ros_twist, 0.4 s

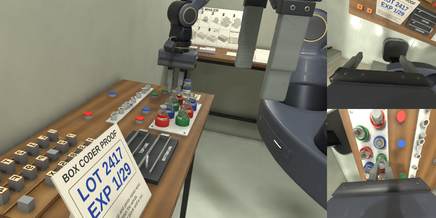R 400 -242 75, 0 0 -100, 97 -24 0, 18. L 329 292 282, 0 0 -100, 0 -100 0, 110. Camera 425 597 353, 0 -92 -38, -100 -4 9

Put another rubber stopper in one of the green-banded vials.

right_twist: {linear: {x: -0.001, y: 0.001, z: -0.009}, angular: {x: 0.00, y: 0.00, z: 0.00}}
right_gripper: {position: 0.015}
left_twist: {linear: {x: 0.000, y: 0.000, z: 0.000}, angular: {x: 0.00, y: 0.00, z: 0.00}}
left_gripper: {position: 0.110}
